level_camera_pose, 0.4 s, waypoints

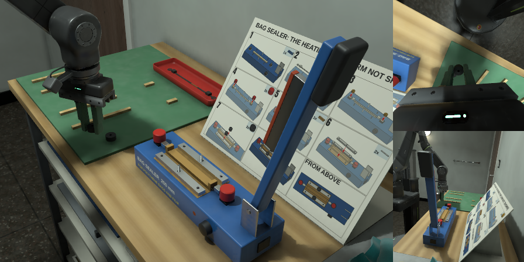R -228 509 780, 0 100 1, -92 0 39, 23. Base. Camera 571, 0 55 83, 100 -1 0
R443627445500600501408500539023 B500500500

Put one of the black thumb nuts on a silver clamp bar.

R448614442500600500401500515000
